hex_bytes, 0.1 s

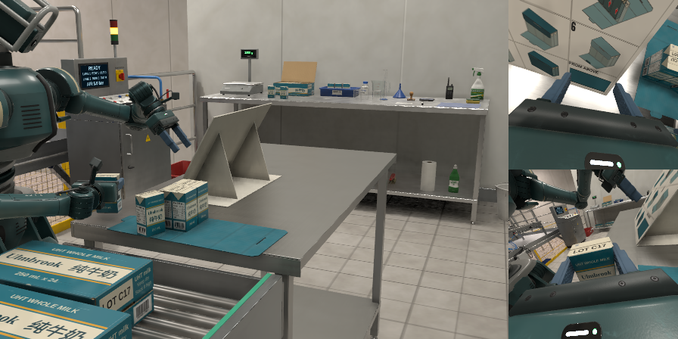R -404 374 1451, 6 0 100, 100 0 -6, 63. L -229 313 1672, 61 77 -19, -30 0 -95, 78. Base. Camera 471, 0 23 97, 100 0 0

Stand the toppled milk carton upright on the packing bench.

7DD8008008008008007AF8008008008008008004AA800800800
